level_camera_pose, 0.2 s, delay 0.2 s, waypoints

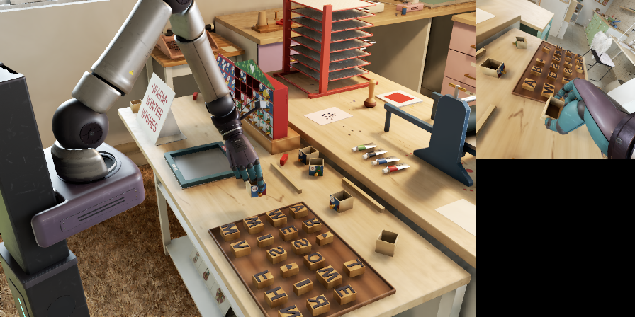R 32 699 1127, 25 97 6, 26 0 -96, 28, tips 15 16 124, 15 74 125, 6 45 63, -10 43 56, -22 42 51. Base. Camera 788, -1 49 87, 100 3 0
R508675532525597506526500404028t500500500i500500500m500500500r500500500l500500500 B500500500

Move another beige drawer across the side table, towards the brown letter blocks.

R498680539526597500500500400014t500512498i501488498m500500501
